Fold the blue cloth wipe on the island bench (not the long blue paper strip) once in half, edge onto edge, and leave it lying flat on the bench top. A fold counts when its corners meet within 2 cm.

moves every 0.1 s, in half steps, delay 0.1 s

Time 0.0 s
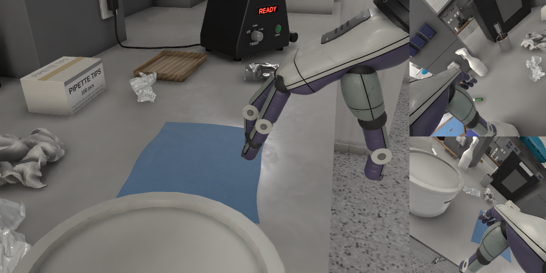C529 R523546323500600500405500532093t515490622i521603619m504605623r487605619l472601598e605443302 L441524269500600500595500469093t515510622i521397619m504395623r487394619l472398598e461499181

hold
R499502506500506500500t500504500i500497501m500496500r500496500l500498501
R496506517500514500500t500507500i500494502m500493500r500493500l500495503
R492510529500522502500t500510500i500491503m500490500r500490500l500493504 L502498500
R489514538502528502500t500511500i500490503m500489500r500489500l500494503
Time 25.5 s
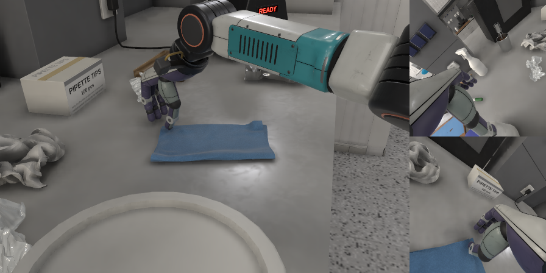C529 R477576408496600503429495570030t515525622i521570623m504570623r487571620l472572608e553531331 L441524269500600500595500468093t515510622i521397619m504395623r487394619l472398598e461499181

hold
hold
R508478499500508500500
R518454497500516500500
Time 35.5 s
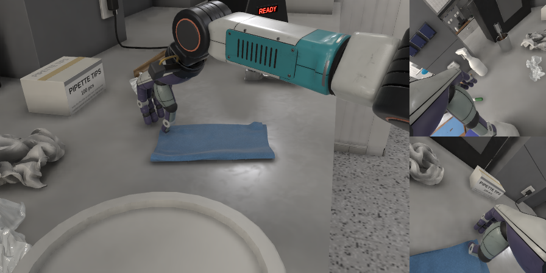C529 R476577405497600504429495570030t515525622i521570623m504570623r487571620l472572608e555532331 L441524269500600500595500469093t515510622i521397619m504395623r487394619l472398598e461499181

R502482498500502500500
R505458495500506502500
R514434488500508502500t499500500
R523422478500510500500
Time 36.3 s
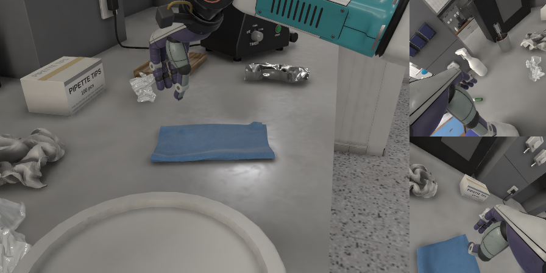C529 R486554396496600505438494579031t515525622i521570623m504570623r487571620l472572608e575524336 L441525269500600500595500468093t515510622i521397619m504395623r487394619l472398598e461499181

R548468453498508500500e572448506 L502498498
R539480464498506498500e555450502
R523492478e530472500
R509498493e514492498
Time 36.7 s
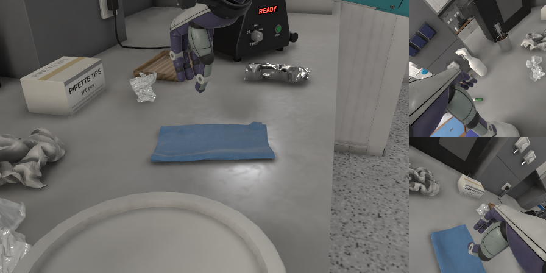C529 R494549388497600505442494581031t515525622i521570623m504570623r487571620l472572608e587515336 L441524269500600500595500469093t515510622i521397619m504395623r487394619l472398598e461499181

R504500499
hold
hold
hold
hold
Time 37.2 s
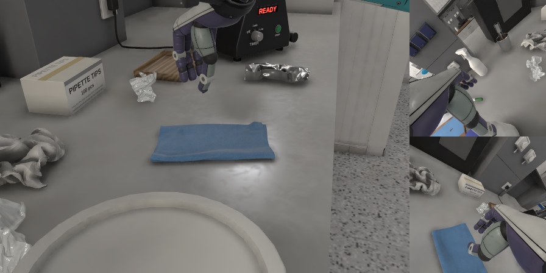C529 R495550388497600504442495581031t515525622i521570623m504570623r487571620l472572608e587514336 L441524269500600500595500468093t515510622i521397619m504395623r487394619l472398598e461499181

R502500500
hold
R502498498
hold
hold
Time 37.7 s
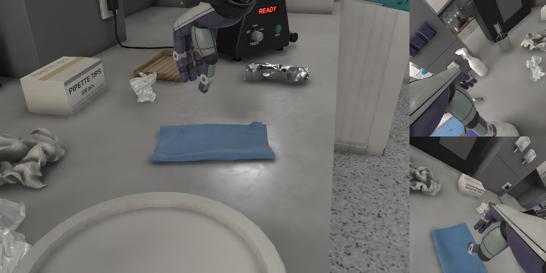C529 R495550388497600504442495581031t515525622i521570623m504570623r487571620l472572608e587514336 L441524269500600500595500468093t515510622i521397619m504395623r487394619l472398598e461499181

R492508511500510500500t500505499i500499500m500497500r500496500
R481520521498518500500t500506499i500496500m500496500r500494500l500496500
R470532527496524501500i500493500m500496500r500494500l500492500
R466538533498528498500t500504500i500497500m500496500r500495500
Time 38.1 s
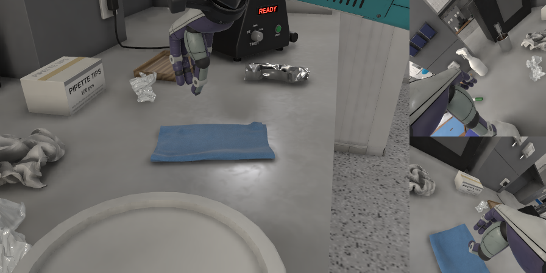C529 R491554392498600502452497588022t515529622i521566623m504567623r487565620l472569608e579521336 L441524269500600500595500469093t515510622i521397619m504395623r487394619l472398598e461499181

R465540535498532498500t500503500i500497500m500496500l500498500
R466544533498532498500t500501500i500501500m499500500l500499500
R468548529498532498500t500507498i500496500m500499500
R470548527498530498500t500501500i500499500m500499500
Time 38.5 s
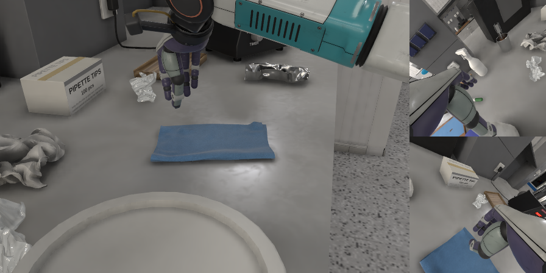C529 R483564399499600500474500597017t515533621i521564623m504565623r487563620l472565608e561529334 L441524269500600500595500468093t515510622i521397619m504395623r487394619l472398598e461499181

R475542520498526498500t500502500m500499500
R482532515500520498500t501507498i500497499m500497499
R491518509500510500500t500499500i500499500m501500500
Rt499498501m500499500
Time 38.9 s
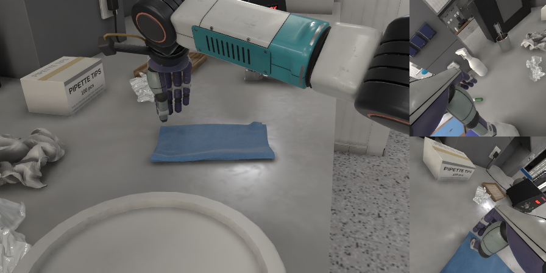C529 R479571403500600498489502599009t516538620i521561622m504562622r487563620l472565608e549530330 L441524269500600500595500468093t515510622i521397619m504395623r487394619l472398598e461499181

Rt499495502
R502498500502500500500
hold
R500500500
